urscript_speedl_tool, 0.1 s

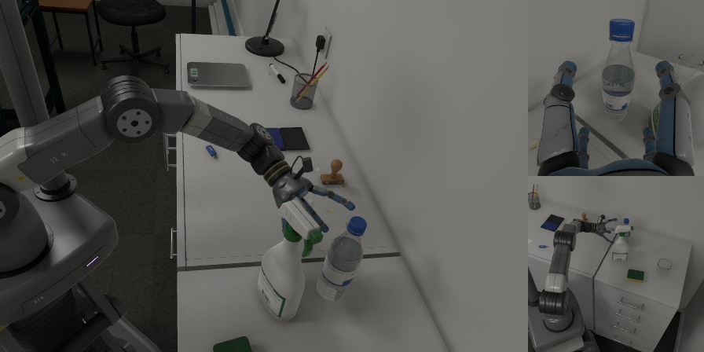R 185 591 519, 64 34 -69, -70 64 -33, 126, tips 0 -73 123, 73 0 123, 0 73 123, -73 0 124. Camera 723, 8 66 74, 99 -12 0

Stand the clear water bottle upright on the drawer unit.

speedl(in_tool([-0.044, -0.040, -0.144, 0.00, 0.00, 0.00]), a=5)
rq_move(0)
set_thumb([0.000, 0.000, 0.000])
set_index([0.000, 0.000, 0.000])
set_middle([0.000, 0.000, 0.000])
set_ring([0.000, 0.000, 0.000])
